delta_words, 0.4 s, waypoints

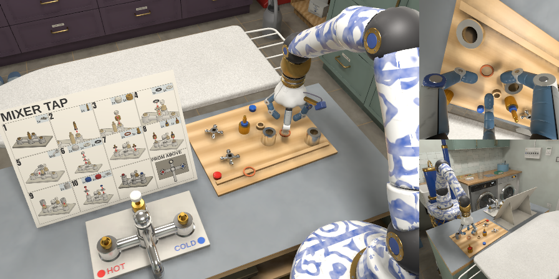R 199 797 800, 0 100 -1, -94 -1 -33, 44, tips 0 -30 132, 26 15 133, -26 15 133. Base. Camera 853, -2 73 68, 100 3 0

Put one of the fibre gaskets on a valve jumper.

R right 4 down 48 away 4 tipaway 0 close 1t500500500i500500500m500500500
